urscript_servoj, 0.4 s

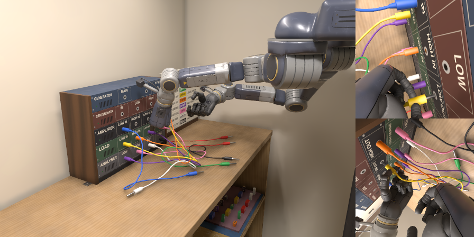R joints 41 49 -73 77 119 -58 94, 531 12 1049, 2 91 41, 16 40 -90, 12, tips 17 28 107, 17 66 108, 7 44 74, -10 41 66, -21 39 59. L joints -47 82 96 79 -58 -67 82, 641 96 970, 62 -63 -46, 8 -53 84, 2, tips 18 -35 106, 19 -57 108, 7 -45 63, -10 -43 55, -22 -41 51. Torso joints 615. Base. Camera -133 907 1311, 61 -74 -28, -78 -63 -1
servoj([0.7214, 0.8477, -1.2720, 1.3420, 2.0735, -1.0055, 1.6423]) # right
rq_move(223) # right
set_thumb([0.017, 0.028, 0.107]) # right
set_index([0.017, 0.066, 0.108]) # right
set_middle([0.007, 0.044, 0.074]) # right
set_ring([-0.010, 0.041, 0.066]) # right
set_little([-0.021, 0.039, 0.059]) # right
servoj([-0.8157, 1.4324, 1.6826, 1.3781, -1.0056, -1.1708, 1.4307]) # left
rq_move(251) # left
set_thumb([0.018, -0.035, 0.106]) # left
set_index([0.019, -0.057, 0.108]) # left
set_middle([0.007, -0.045, 0.063]) # left
set_ring([-0.010, -0.043, 0.055]) # left
set_little([-0.022, -0.041, 0.051]) # left
set_torso([0.615])
set_base([0.000, 0.000, 0.0000])

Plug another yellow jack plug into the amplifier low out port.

servoj([0.7207, 0.8480, -1.2716, 1.3406, 2.0738, -1.0055, 1.6416]) # right
rq_move(222) # right
set_thumb([0.017, 0.027, 0.106]) # right
set_middle([0.006, 0.044, 0.073]) # right
servoj([-0.7935, 1.4324, 1.6747, 1.3429, -1.0101, -1.1666, 1.4422]) # left
rq_move(255) # left
set_thumb([0.020, -0.053, 0.096]) # left
set_index([0.023, -0.041, 0.098]) # left
set_middle([0.007, -0.044, 0.063]) # left
set_ring([-0.010, -0.044, 0.055]) # left
set_little([-0.021, -0.041, 0.051]) # left
set_base([0.000, 0.000, -0.0004])
